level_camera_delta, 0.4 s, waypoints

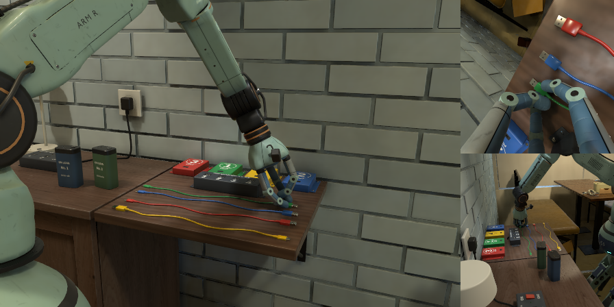R 137 340 865, 45 88 -15, -83 47 30, 9, tips 0 12 127, 15 7 148, -9 2 147. Base. Camera 1159, 0 26 97, 100 -1 0

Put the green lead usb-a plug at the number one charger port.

R510494495500500500499t500500500i494501498m496508500
